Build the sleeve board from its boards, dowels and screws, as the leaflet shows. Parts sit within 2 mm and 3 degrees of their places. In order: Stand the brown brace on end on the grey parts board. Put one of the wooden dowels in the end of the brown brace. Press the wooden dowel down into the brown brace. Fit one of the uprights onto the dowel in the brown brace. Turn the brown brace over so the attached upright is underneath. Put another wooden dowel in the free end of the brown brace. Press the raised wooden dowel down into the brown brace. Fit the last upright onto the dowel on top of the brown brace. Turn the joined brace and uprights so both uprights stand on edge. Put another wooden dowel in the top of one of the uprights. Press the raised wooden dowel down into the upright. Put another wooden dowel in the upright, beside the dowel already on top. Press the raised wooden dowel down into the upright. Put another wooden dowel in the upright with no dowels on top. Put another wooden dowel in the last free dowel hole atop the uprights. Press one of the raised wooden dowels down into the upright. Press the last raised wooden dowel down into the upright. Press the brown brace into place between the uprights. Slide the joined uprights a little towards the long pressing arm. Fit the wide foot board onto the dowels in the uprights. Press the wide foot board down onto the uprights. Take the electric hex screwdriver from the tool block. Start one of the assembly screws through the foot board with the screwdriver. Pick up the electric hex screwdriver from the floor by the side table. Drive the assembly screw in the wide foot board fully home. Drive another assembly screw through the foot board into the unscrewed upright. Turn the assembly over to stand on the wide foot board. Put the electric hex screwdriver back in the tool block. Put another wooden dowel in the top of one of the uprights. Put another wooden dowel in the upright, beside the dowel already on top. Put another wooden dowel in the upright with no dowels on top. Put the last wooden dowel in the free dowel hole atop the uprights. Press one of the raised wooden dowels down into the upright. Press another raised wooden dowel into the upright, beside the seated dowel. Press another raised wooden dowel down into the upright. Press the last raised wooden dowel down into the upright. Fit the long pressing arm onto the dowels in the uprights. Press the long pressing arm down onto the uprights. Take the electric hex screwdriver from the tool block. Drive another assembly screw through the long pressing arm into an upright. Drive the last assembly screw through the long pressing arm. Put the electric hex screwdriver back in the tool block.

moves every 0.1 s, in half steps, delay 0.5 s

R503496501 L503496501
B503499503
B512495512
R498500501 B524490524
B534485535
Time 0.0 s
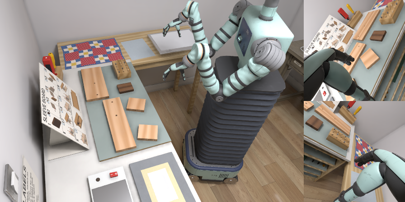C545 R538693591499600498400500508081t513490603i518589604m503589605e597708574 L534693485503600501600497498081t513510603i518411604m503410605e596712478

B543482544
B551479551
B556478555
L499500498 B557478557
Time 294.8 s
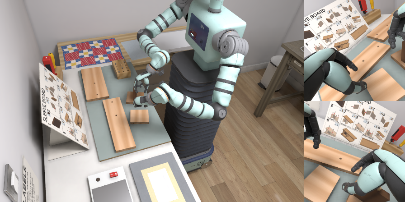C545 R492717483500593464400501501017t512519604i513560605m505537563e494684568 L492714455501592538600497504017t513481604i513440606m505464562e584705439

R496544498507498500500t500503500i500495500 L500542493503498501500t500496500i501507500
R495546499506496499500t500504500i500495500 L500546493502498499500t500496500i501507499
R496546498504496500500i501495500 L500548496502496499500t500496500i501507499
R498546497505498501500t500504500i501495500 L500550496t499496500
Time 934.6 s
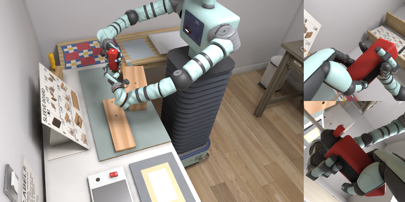C545 R455673488481504402598496481041t512518604i518587605m504556605e473671601 L456687493521480596598510480035t516482604i518433608m506435604e538670452

Rt500498500m500499500
Rt502518494i499486503m500494496
Rt504536483i499471503m500488493
Rt506544473i499463500m500484491
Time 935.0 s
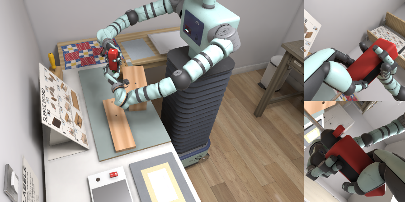C545 R455673488481504402598496481036t512520604i518587605m504551606e473671601 L456687493521480596598510480035t516482604i518433608m506435604e538670452

Rt505539476i499475498m501485492
Rt505537478i500482498m500488494
R504496502m499489495
Ri500484498m501491496
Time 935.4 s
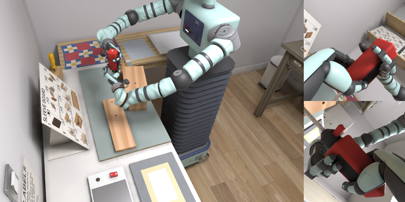C545 R455674488481504402598496481027t513524603i517580607m504549604e473671601 L456686493521480596598510480035t514482604i517433608m502435604e538670452

hold
hold
hold
hold
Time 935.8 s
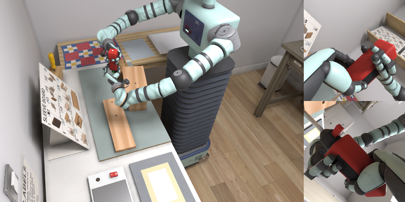C545 R455674488481504402598496481017t513526602i517568609m503544602e473671601 L456686493521480596598510481035t514482604i517433608m502435604e538670452

hold
Rm501492496 Lt503456477m502524491
hold
hold
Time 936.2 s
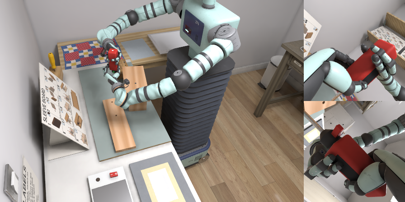C545 R455674488481504402598496481018t513526602i517568609m503544602e473671601 L456686493521480596598510481035t514482604i517433608m502435604e538670452

hold
Ri499485498m499492497
hold
hold
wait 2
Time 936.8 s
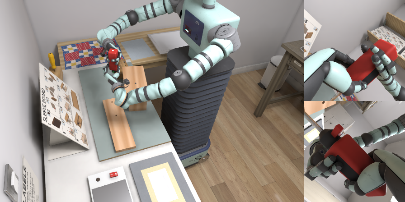C545 R455674488481504402598496481018t513526602i518568609m505545602e473672601 L456687493521480596598510481035t513482604i517433608m504435604e538670452

R504494502
hold
hold
Lt501467487i500515498m500518494
Rm501492498 Lt500490498i500505500m500506499
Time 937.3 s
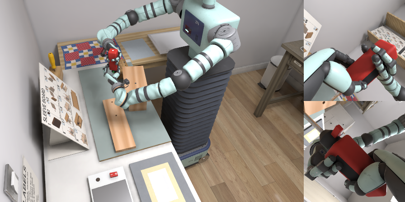C545 R455674488481504402598497481018t512526602i517568609m503545603e473671601 L456686493521480596598509481035t513482604i517433608m504435604e538670452

Lt500501500i500499500m500499500
Lt500501500
Rt505538479i500485499m501491496 Lt500501500i500498501m500498500
Lt500501500i500498501m500498500
Lt500506499i500492499m500494500
Lt499516500i500488498m500487501
Lt499517500i500486497
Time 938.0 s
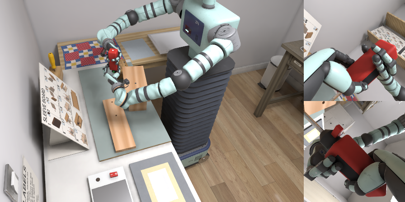C545 R455674488481504402598496481019t512526602i517568609m503546604e473671601 L456686493521480596598510481040t514484604i517431608m504433604e538670452

Li501487497
Rm501492497
Lt500502500i500496499
Li500498499
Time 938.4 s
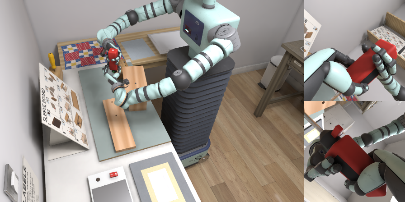C545 R455673488481504402598496481019t512526602i517568609m503546604e473671601 L456686493521480596598510480052t514490604i517425608m504427605e538670452

Li500498499
Lt500499500
hold
Li500498499
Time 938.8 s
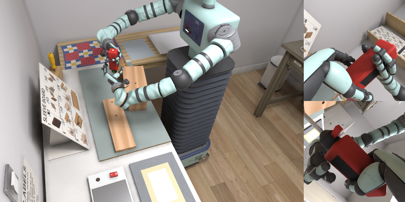C545 R455673488481504402598496481019t512526602i517568609m503546604e473671601 L456686493521480596598510480075t513503604i518413605m504419605e538670452

Li500499500
Rt505537480 Li500500499
Li500501500
Li500503500
R504496502 Li500503500
R504496507 Li500503500
R505494513
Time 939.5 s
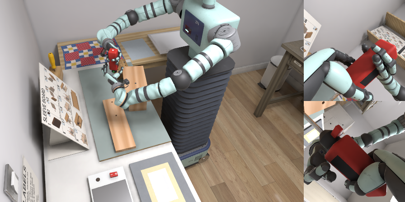C545 R455673488481504402598496481019t512526602i517568609m503546604e473671601 L456686493521480596598510480072t513502604i518415606m504419605e538670452

R508494525i500484498
R510496536
R508496546500502500500
R506494554500504500500
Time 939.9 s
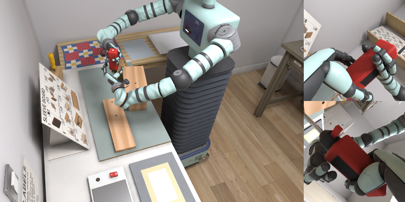C545 R455674489481504402598496481019t512526602i517568609m503546604e473671602 L456686493521480596598510480071t513502604i518419605m504419605e538670452

R501494557500508500500 L504496502497498502500
R497496558502510499500 L504496502496494505500
R494496557502514499500 L504496502493490509500
R488494555500516500500 L503498505490484511500
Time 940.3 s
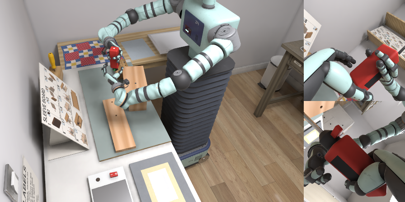C545 R456673496480504402598496480019t511526602i517568609m503546604e474672610 L456686493521480596598510480070t513502604i518419605m504419605e538670452

R487494554500516500500 L503500505488480514500
R487496554502518499500 L502500503484476516500
R487496556502518499500 L502500503482474517500
R487496556502518499500 L503500505482474520500
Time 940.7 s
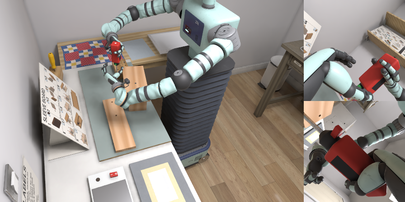C545 R455673508474505404596496473019t511526602i517568609m503546604e476672624 L456686493519483597598512483070t513502604i518419605m504419605e539670450

R487500556500518500500 L504502507482474520500
R489506557500518500500 L504502507483474519500
R499516554500518500500 L503500505482474517500
R508526549500516500500 L501502506481474516500
